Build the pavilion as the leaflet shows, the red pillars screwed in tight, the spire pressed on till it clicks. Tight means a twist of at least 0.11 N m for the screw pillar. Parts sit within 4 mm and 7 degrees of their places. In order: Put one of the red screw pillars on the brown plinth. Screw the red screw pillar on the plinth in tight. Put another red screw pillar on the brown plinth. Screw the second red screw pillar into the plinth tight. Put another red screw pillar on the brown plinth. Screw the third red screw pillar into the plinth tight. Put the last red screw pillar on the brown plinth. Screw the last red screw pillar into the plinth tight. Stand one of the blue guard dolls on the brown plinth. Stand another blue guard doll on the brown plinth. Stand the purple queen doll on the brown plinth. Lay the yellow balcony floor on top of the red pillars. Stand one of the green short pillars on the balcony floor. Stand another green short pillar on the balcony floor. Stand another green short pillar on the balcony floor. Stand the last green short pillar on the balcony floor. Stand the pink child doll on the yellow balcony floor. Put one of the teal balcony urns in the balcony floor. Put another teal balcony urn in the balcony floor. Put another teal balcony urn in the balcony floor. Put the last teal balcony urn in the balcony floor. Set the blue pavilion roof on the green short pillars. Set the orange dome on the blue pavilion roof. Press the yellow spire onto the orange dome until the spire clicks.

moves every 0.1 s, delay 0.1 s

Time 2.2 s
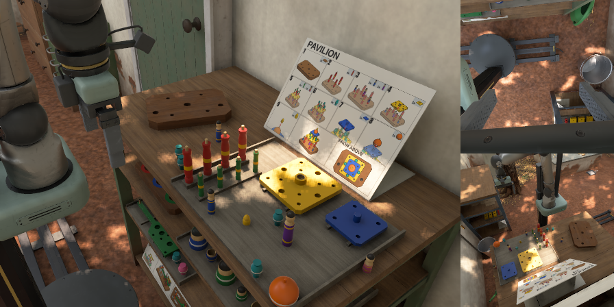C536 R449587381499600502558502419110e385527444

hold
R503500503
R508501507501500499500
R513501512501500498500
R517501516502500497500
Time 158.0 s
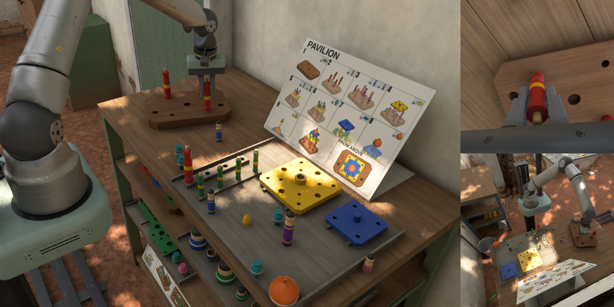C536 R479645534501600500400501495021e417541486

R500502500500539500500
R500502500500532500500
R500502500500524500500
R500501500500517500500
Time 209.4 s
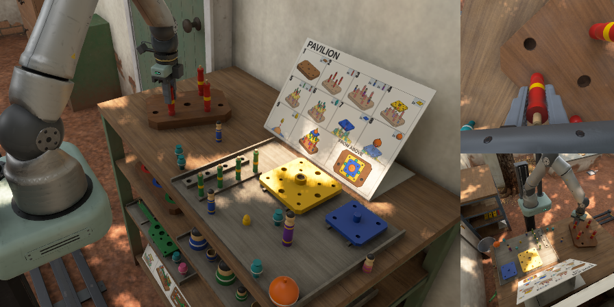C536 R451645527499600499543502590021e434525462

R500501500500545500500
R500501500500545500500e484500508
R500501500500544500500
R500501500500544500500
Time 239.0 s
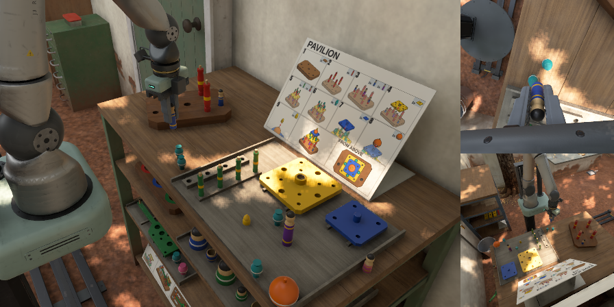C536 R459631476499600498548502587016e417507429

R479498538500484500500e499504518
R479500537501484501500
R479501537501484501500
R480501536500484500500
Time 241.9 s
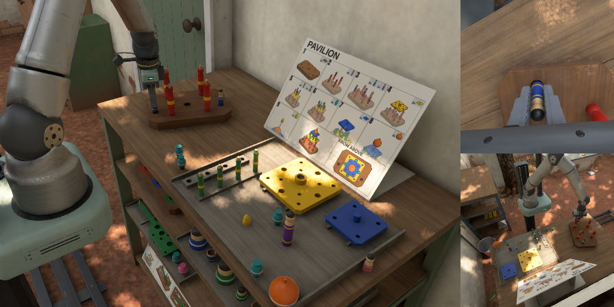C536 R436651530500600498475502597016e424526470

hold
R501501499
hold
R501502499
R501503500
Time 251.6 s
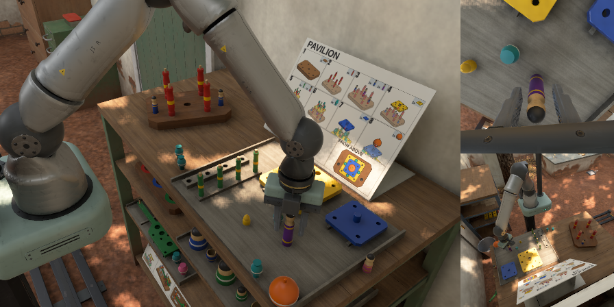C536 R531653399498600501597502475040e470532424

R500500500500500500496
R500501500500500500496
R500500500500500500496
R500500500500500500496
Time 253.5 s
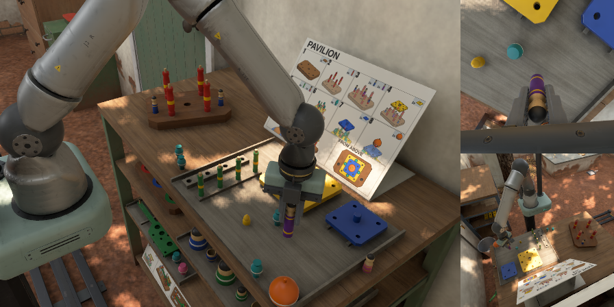C536 R531645400499600501597501475020e465528425

R499455501
R497456507500501500500
R492464518500504500500
R487474528500506501500
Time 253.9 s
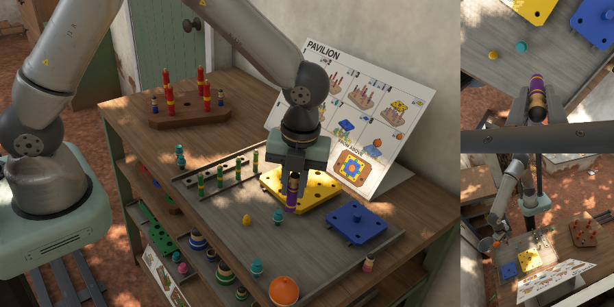C536 R530625401499600501597501474020e455521425

R485486535500507501500
R483495538500508500500
R483498539500509500500e481494514
R483499540500509500500
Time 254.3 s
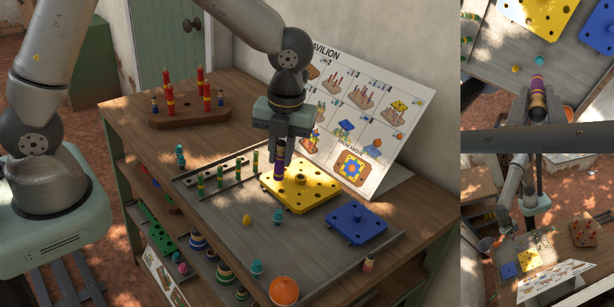C536 R523618415499600501593501464020e445516429

R483499542500508501500
R482497541500508501500
R482497541500508500500
R482498540501508500500
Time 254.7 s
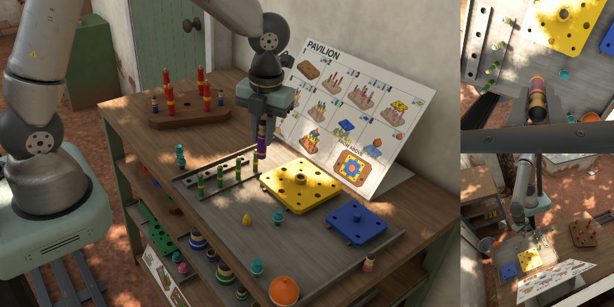C536 R515617433498600500588502452020e437513433

R482498540501509500500
R482498540500509500500
R482498541500508500500
R481498541500508501500
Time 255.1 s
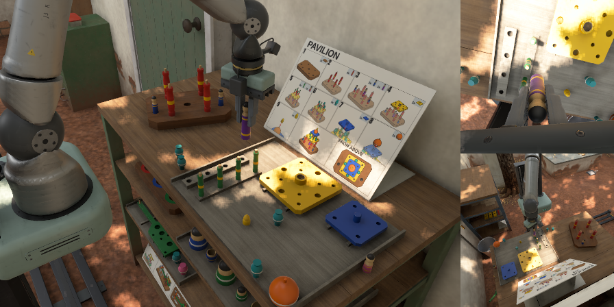C536 R507616450499600501580501441020e430511436

R479498540500509501500
R479497539500508500500
R480496539501508500500e488500510
R481496540501509500500
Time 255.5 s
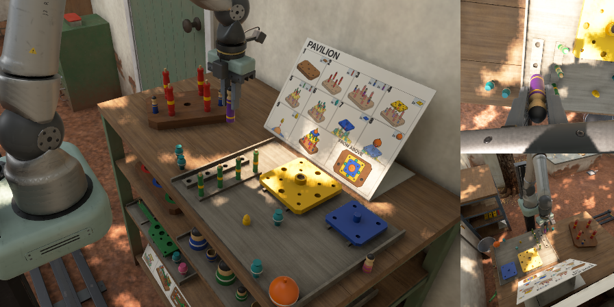C536 R497615468499600501572501431020e425511439

R481497541500508500500
R482498539500508500500
R483499539500509500500
R484499539500508500500
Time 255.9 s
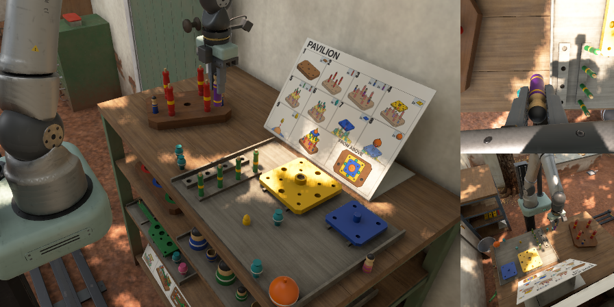C536 R489614485499600501563501422020e421512444

R484498541500508500500
R483496541501508500500
R482496541501508500500
R481497541500509500500
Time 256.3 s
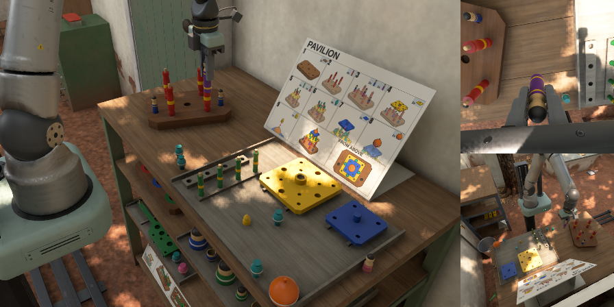C536 R481613503499600501552501415020e419514451

R480498543500509500500
R480498543500508500500e491511523
R481497540501508500500
R482496540501508500500
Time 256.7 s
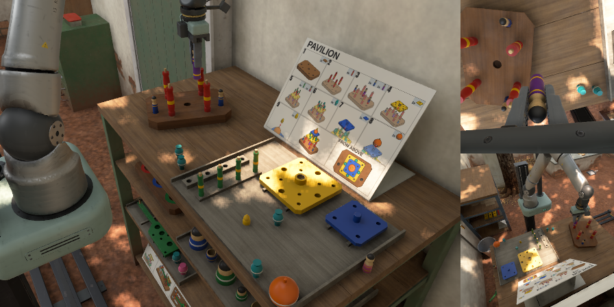C536 R472612521500600501540501408020e415518460

R484498539500508500500
R485505538500508500500
R488519529501506500500
R490532517501504500500
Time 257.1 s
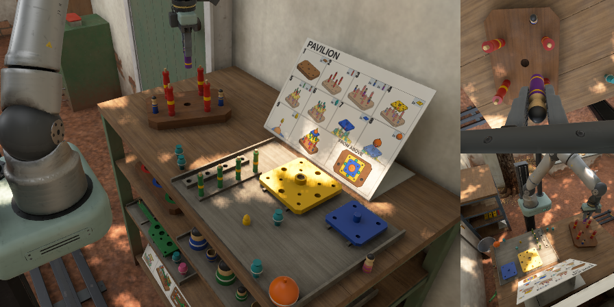C536 R464611538500600501528501404020e413525470

R494541509
R496543505e500515517
R499537502500500500500
R500529500
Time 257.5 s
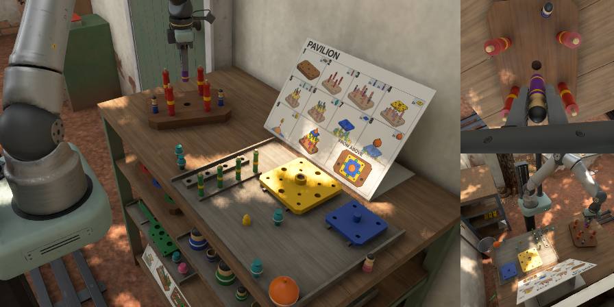C536 R461628544500600502525502403020e413531478

R501522500
R501517500
R500509500
hold
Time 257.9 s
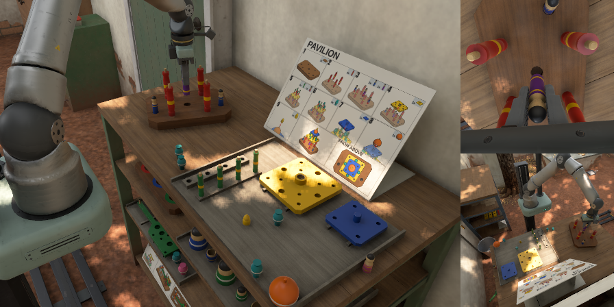C536 R461638544500600502525502403020e414535481

hold
hold
R500502500
R500505500
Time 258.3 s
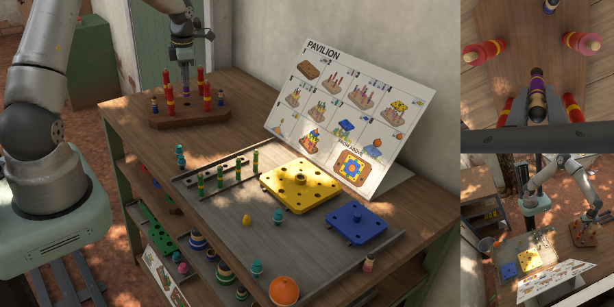C536 R461639544500600502525502403020e414535482

R500507500
R500508500
R500509500
R500509501
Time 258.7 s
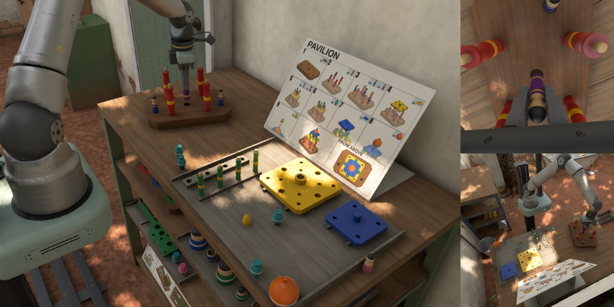C536 R461643544500600502525501403020e414536483

R500508501
R501506500
R501504500
R500501500
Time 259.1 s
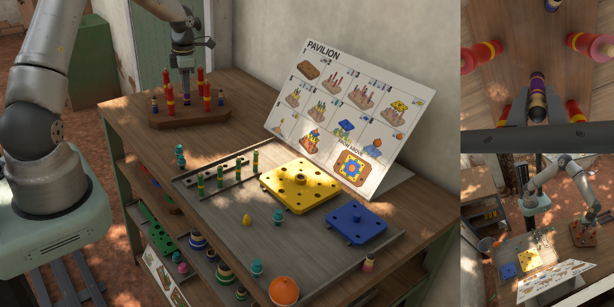C536 R461646544500600502525502403020e415538484

hold
hold
R500501500
R499502499
R499502499
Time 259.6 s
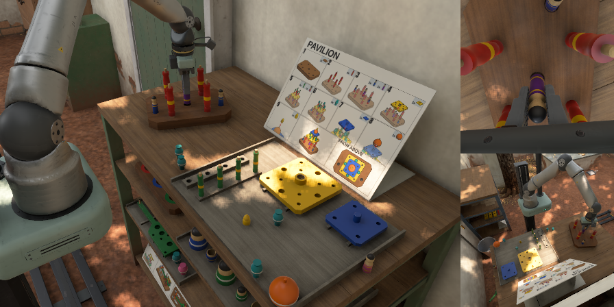C536 R461646544500600502525502403020e415538484

R499502500
R500503501
R500503500
R500502499
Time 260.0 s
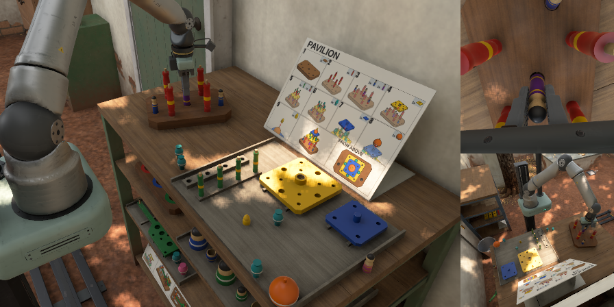C536 R461647544500600502525502403020e415539484

R499502499
R500502500
R500503500
hold
